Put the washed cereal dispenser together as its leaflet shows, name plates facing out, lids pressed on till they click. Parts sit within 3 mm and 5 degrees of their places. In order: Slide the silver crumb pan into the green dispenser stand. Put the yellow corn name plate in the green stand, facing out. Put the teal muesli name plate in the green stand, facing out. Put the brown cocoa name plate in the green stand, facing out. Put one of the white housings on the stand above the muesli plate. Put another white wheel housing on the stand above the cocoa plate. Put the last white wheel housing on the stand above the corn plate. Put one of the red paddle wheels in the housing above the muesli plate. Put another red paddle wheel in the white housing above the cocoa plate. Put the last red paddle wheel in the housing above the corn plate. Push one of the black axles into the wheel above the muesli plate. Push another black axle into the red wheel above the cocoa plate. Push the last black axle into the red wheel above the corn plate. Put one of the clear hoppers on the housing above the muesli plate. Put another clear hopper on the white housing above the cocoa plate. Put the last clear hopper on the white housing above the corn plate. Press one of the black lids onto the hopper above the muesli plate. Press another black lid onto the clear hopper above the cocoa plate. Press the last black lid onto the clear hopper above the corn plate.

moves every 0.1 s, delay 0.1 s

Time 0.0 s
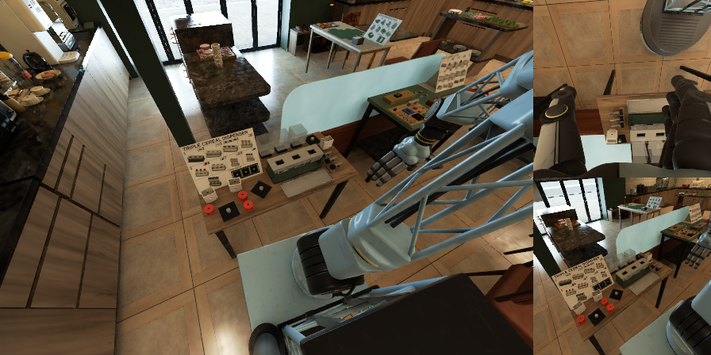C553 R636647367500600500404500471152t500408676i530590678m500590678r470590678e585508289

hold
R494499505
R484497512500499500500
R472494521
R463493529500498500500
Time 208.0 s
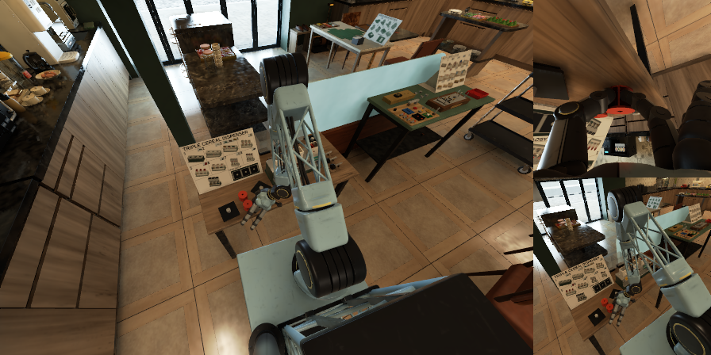C553 R480726368441580506481493402006t500476675i530619662m500505677r470620661e512556376

R500501499
R500494499
R500487499
R500485500i500500499r500499501
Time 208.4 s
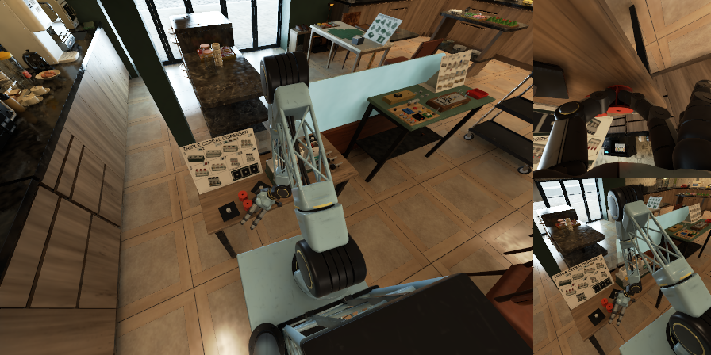C553 R480724367441580505481492402001t500478675i530620661m500502676r470617663e512555376

R500489500t500503499i500499501m500496498r500497502
Rt500504499i500497502m500495498r500494504
R500498500t500505499i500492506m500494498r500492505
Rt500506498i500493505m500493497r500492505
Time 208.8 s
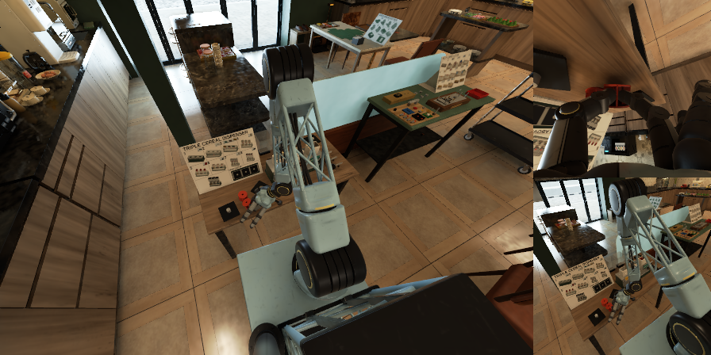C553 R480720367441580505481492402000t500479675i530618663m500502676r470613666e513550373

Rt500506498i500492506m500491496r500493505
Rt500507498i500492505m500490496r500493504
Rt500508498i500493505m500489495r500492504
Rt500509497i500495503m500489494r500493504
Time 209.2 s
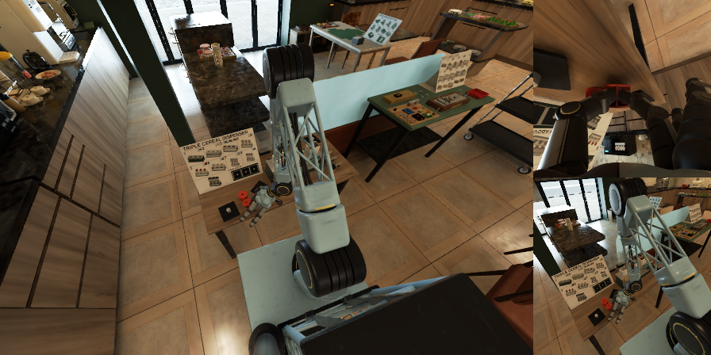C553 R480720367441580505481491402000t500479675i530608670m500501676r470604672e514550372

Ri500495503m500488494r500494503
Ri500497501r500495503
Ri500497501
R500500500500501499500i500497502
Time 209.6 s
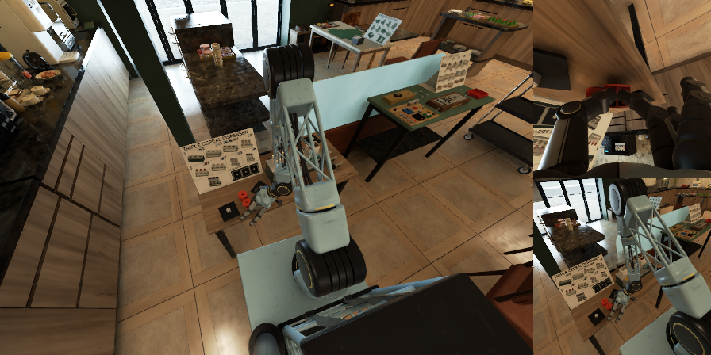C553 R480720367441580505481491402000t500480675i530602673m500501676r470597675e514550373

R502497502499504498500i500495502r500498500
R505494505499508498500
R508490508498513497500
R510488510497516495500i500497501
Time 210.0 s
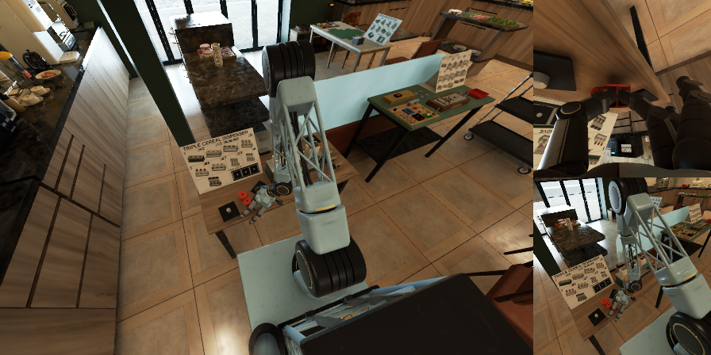C553 R481719369443582508473491404000t500480675i530597675m500501676r470594676e513548371

R510486511496518495500t500511496m500485492
R510486511496518495500t500514495m500481490
R510486512496518495500t500516494m500478488
R510486512495518495500t500518493m500475485
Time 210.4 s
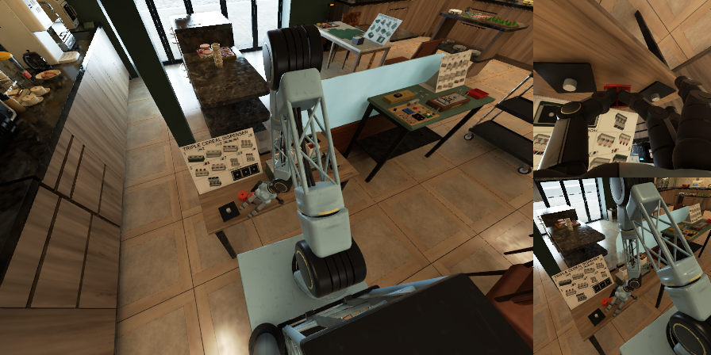C553 R486713374452586517448488415000t500480675i530595676m500501676r470594676e514539364

R510486511495519496500t500518492m500474484r500501500
R511486512495519496500t500519492i500501500m500472483r500502500
R511486512494518497500t500520491m500472482
R510486512494518497500t500521491m500471481
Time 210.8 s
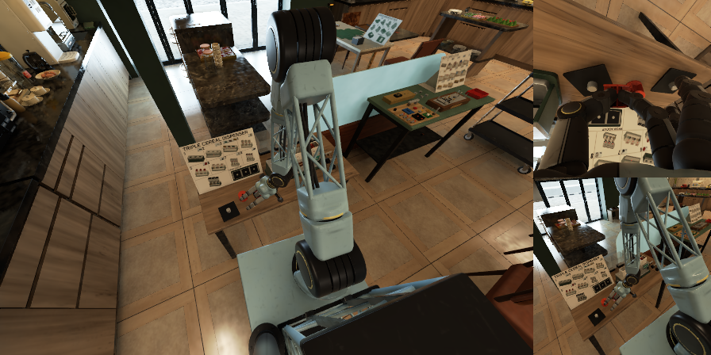C553 R491707379463590522427486434000t500481675i530595676m500500676r470596676e516531356

R511486512494518497500
R510486512494518498500i500499500m500470481r500499500
R510486513494518499500
R511487513494518499500
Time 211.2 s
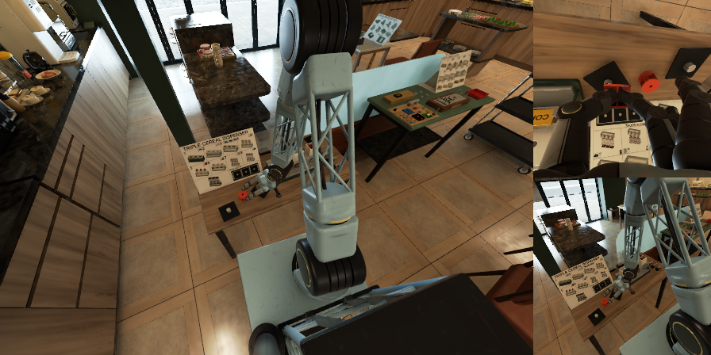C553 R495701384471593523411483457000t500481675i530595676m500501676r470596676e523524349

R511486513494518499500
R511486513494518500500
R511486513494518501500
R511487512494518501500
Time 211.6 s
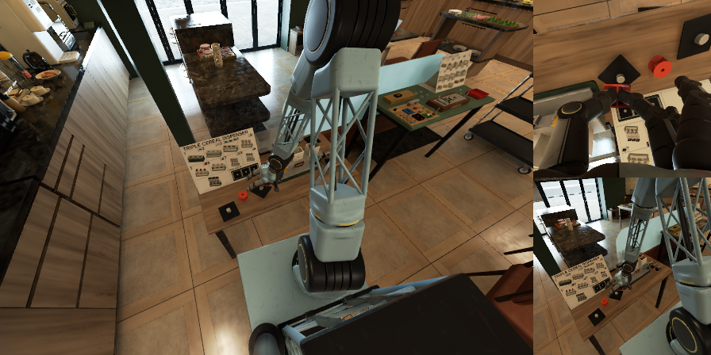C553 R500696389478595521403481484000t500481675i530595676m500501676r470595676e534520345

R511487513494518501500
R511487512494519502500
R511486513494519503500
R511487512494518503500
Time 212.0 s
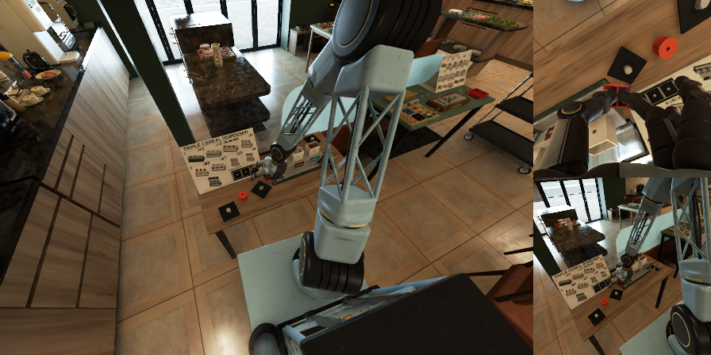C553 R505690394481597518403479513000t500481675i530595676m500501676r470595676e547519343

R511487512495518503500
R511487512495518504500
R511487513495518504500
R512487513495518504500
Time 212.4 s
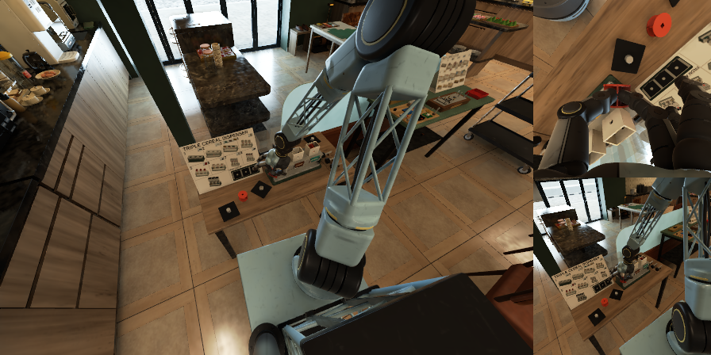C553 R510685399481597516411476540000t500481675i530595676m500501676r470595676e557518341

R512487512496518505500
R511487511496518505500
R512488511496518505500
R511488512497519505500
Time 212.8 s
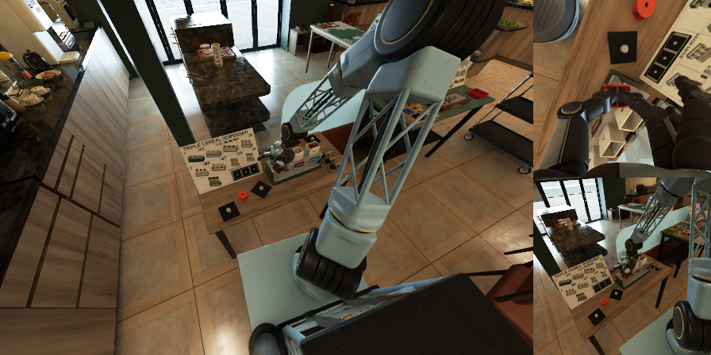C553 R514679404479597515427474563000t500481675i530595676m500501676r470595676e563518338

R511487512497519505500
R512487511497518506500
R512487512498518506500
R512487512499518506500
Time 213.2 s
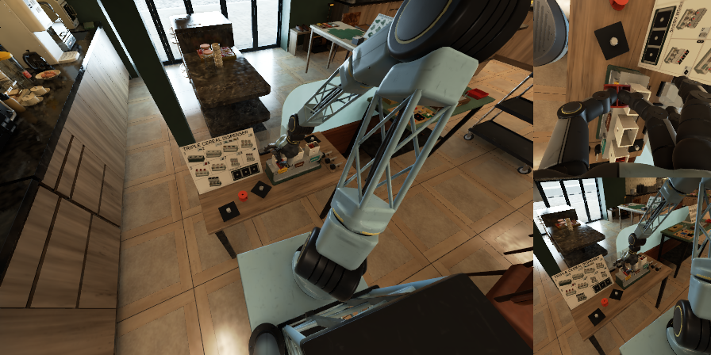C553 R519674409476596517449473582000t500481675i530595676m500501676r470595676e568517334

R510488511499518506500
R511490511499518506500
R511492511499518506500
R511493511500518506500
